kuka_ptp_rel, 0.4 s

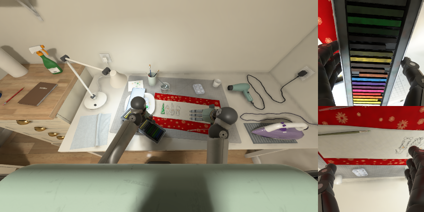R joints -13 -6 6 135 19 -92 -117, 453 -278 891, 50 1 -87, -1 100 1, 126, tips 0 -73 145, 23 72 147, 0 72 147, -23 72 147. L joints 4 5 -28 111 16 -114 -22, 429 108 810, -1 1 -100, -82 57 2, 105, tips 0 64 146, 23 -59 147, 0 -59 147, -23 -59 147. Torso joints 767. Base. Head 0 56. Camera 124 0 1482, 56 0 -83, 0 -100 0

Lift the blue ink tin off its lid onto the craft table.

L: PTP_REL {A1 -4.55, A2 4.85, A3 -6.56, A4 6.97, A5 4.25, A6 -0.03, A7 18.70}
L: GRIP(90.4)
